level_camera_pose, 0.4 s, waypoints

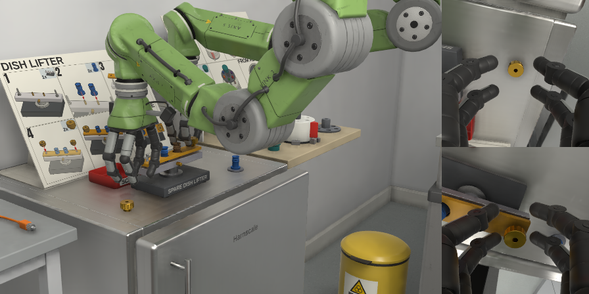R -79 328 1271, 0 100 0, 30 0 95, 31, tips 18 -24 147, 18 23 147, -18 24 147, -18 -25 147. L -163 343 1049, 0 100 0, -46 0 -89, 37, tips 18 26 146, 18 -26 146, -18 -27 146, -18 26 147. Base. Camera 422, 0 27 96, 100 -1 0
R480582568500600500530500595031t500500500i500500500m500500500r500500500 L459586512500600500454500411037t500500500i500500500m500500500r500500500 B500500500

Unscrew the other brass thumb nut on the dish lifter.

R481581569500600500548500588032i500501500r500501500 Lr500501500
